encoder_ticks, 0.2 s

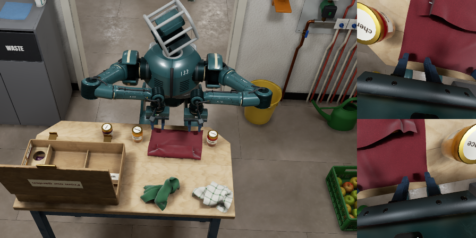R joints 112 28 -97 127 103 -82 98, 313 -61 45, 8 0 -100, 0 -100 0, 38. L joints 104 42 -90 133 100 -90 91, 318 121 46, 8 0 -100, 0 -100 0, 38. Torso joints 254. Base. Camera 1601 23 1586, -66 1 -75, -2 100 3
3325,2366,939,3498,3224,1119,3158,38,3232,2525,1025,3559,3182,1024,3082,38,254,0,0,2048

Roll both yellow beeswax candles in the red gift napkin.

3303,2368,938,3496,3252,1123,3150,38,3218,2531,1017,3559,3208,1031,3075,38,255,0,0,2048
